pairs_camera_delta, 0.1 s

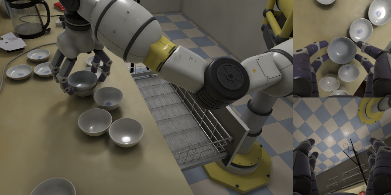R 595 -872 1542, -7 75 66, -24 63 -74, 202, tips 29 -117 235, 29 116 235, -29 116 235, -29 -116 235. L -249 -73 866, -16 66 73, 75 -39 52, 108, tips 30 67 235, 29 -67 235, -29 -66 234, -29 66 235. Camera 1492, 7 -75 -66

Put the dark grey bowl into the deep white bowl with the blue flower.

R: position x=+0 y=+0 z=+0 | L: position x=-1 y=+5 z=+5 rotation rx=-2.5 ry=+1.2 rz=-1.6 grip=-1 thumb thumb_x=+0 thumb_y=+1 thumb_z=+0 index index_x=+0 index_y=+0 index_z=+0 middle middle_x=+0 middle_y=-1 middle_z=+0 ring ring_x=+0 ring_y=+0 ring_z=+0
